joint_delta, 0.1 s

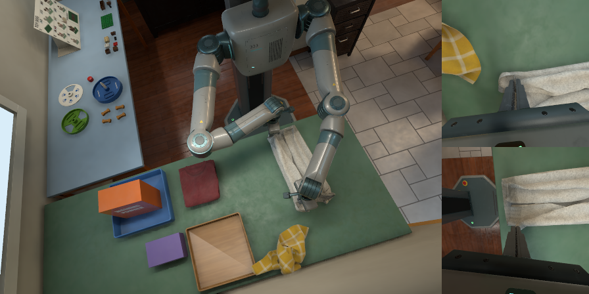R joints 84 26 -97 133 79 -87 28, 402 -71 86, 0 0 -100, 98 -18 0, 2. L joints 79 -8 -89 34 82 -82 -47, 756 -54 34, 0 0 -100, -100 -1 0, 6. Torso joints 687. Base. Camera 898 -292 1244, -40 -4 -91, 27 95 -16

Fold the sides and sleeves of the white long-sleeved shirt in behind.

R498500499500498501500498 L500500500500500500500501 B500500500
